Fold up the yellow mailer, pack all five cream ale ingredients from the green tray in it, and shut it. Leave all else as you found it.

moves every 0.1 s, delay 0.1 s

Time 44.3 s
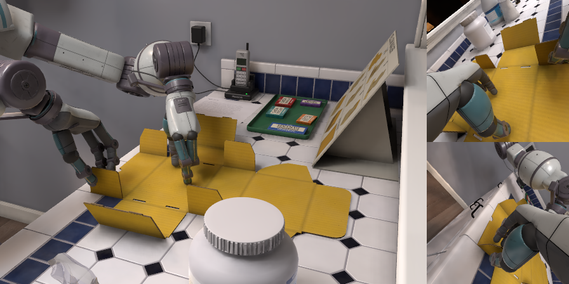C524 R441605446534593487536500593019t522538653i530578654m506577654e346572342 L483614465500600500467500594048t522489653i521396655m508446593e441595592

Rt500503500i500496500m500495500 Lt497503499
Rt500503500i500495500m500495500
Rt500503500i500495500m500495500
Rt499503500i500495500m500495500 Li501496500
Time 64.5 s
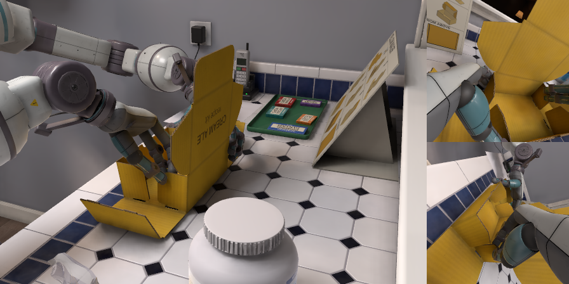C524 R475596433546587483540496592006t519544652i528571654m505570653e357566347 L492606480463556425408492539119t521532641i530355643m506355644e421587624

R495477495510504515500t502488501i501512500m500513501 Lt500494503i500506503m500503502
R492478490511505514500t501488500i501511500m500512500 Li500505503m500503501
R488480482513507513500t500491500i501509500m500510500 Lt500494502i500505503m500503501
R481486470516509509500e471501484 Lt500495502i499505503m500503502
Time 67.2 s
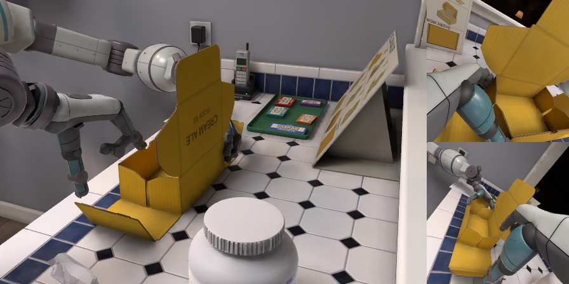C524 R458582410520596521566471569081t522489653i522628653m508554598e332567336 L492606480463556426408492539119t522522646i530363649m506363650e421587624

Rm500500496
hold
R499504498501501500500t500502501i500498501
R493519490502506498500t500505502i500495502e476505494
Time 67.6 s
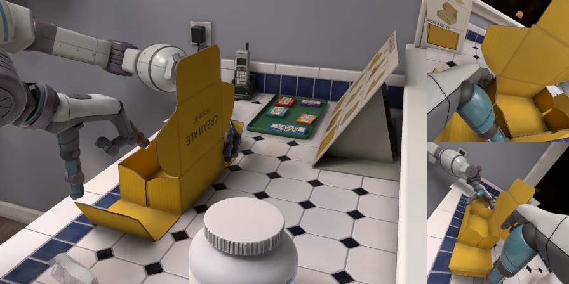C524 R458583410520596521566471569085t522486652i522629653m508554593e332568336 L492606480463556426408492539119t522522646i530363649m506363650e421587624

R488535484503510497500t500508502i500492502e462510492
R490539487503508497500t500510501i500490501e469514496
R496536495502504498500t500510500i500491500e483514500
R501533501t500510500i500493499
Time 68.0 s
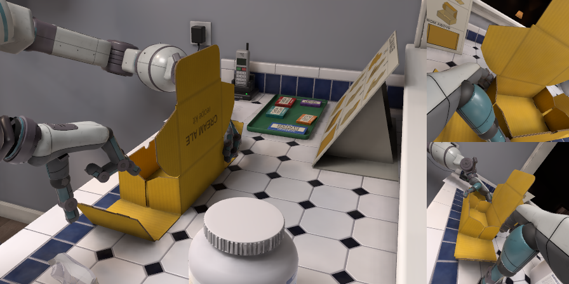C524 R454595405526594522572466561068t522497654i522617656m508554593e320573334 L491606480463556426408492539119t521522646i530363649m506363650e421587624

R503530503t500509499i500493499
R502518502t500509500i500491500
Rt500508498i500490496
R500500500t500509492i500490490
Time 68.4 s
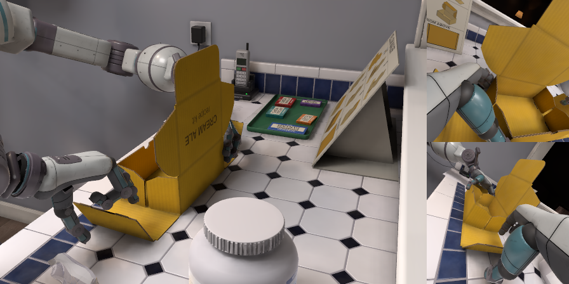C524 R455605406526594522572466560051t522509653i522607655m508554593e320576335 L492606480463556426408492539119t522523646i530364649m506364650e421587624

Rt501511485i500495492
Rt501506490i501497492
Rt501503493i502496492
Rt501503494i501498497
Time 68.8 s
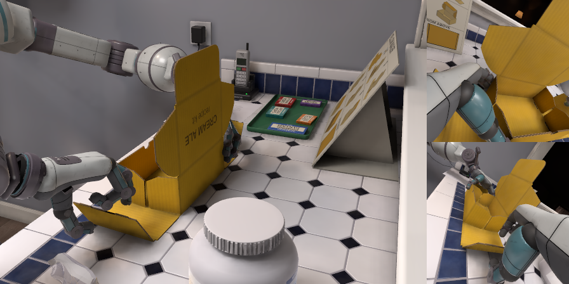C524 R455605406526594522572466560035t523520641i523597643m508554593e320576335 L492606480463556426408492539119t522523646i530364649m506364650e421587624

Rt501504493i500499498
Rt501504495i501497495
Rt500503498i501496494
Rt500503499i501496496
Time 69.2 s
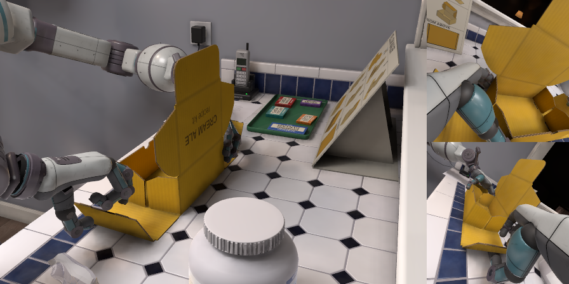C524 R455605406526594522572466560028t524525634i524593637m508554593e320576335 L492606480463556426408492539119t522522646i530364649m506364650e421587624

Ri501496499
Ri501495500
Rt500502500i500495500
Rt500504500i500495500
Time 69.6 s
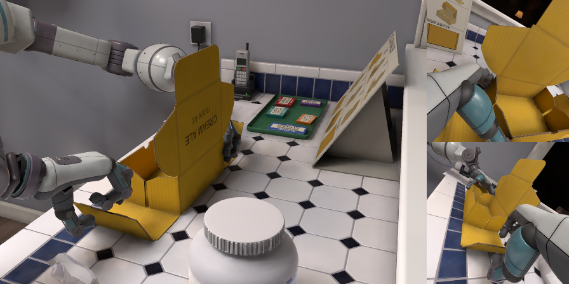C524 R455605406526594522572466560022t524527633i525586635m508554593e320576335 L492606480463556426408492539119t522522646i530364649m506364650e421587624

Rt500504500i500495500
Rt500504500i500495500
Rt500503500i501495500
Rt500503500i501495500
